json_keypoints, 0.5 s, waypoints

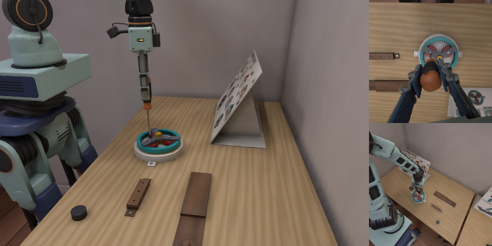R 340 30 221, 0 0 -100, -28 96 0, 31. Base. Camera 600 -701 466, -17 89 -42, 98 19 -1
{"arm": {"points": [340.4, 29.7, 341.4, 347.5, 5.4, 221.3, 333.0, 54.7, 221.5]}, "base": [0.0, 0.0, 0.000]}

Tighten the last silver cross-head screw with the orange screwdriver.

{"arm": {"points": [343.8, 27.4, 341.9, 363.0, 23.4, 221.8, 323.7, 31.3, 221.9]}, "base": [-0.1, 0.1, 0.000]}
